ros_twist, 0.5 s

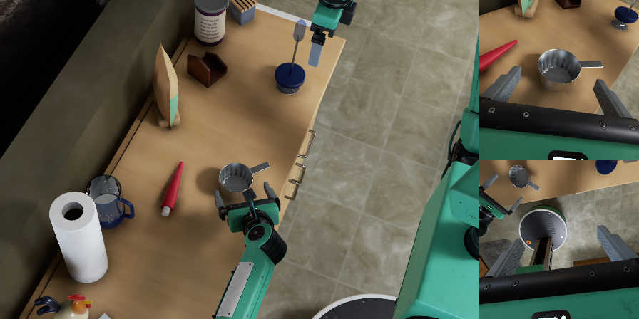R 477 -280 452, 0 0 -100, 0 -100 0, 110. L 546 -79 83, 51 -72 -47, -82 -57 0, 110. Camera 357 703 1542, 13 -50 -85, -93 -37 7

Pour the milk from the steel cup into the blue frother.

right_twist: {linear: {x: 0.001, y: 0.000, z: 0.000}, angular: {x: 0.00, y: 0.00, z: 0.00}}
right_gripper: {position: 0.110}
left_twist: {linear: {x: -0.011, y: 0.018, z: 0.048}, angular: {x: 0.00, y: 0.00, z: 0.00}}
left_gripper: {position: 0.110}
